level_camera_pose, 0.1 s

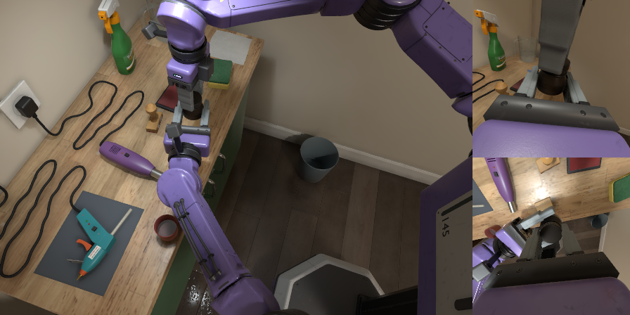R -61 542 467, 0 100 0, 35 0 94, 41. L -60 585 476, 6 0 100, 100 0 -6, 49. Camera 730, 6 86 50, 100 -7 0
R485635367500600500535500594041 L485646369506500600600500494049

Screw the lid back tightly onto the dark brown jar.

R485636366500600500578500562031 L485646369506500600600500494039
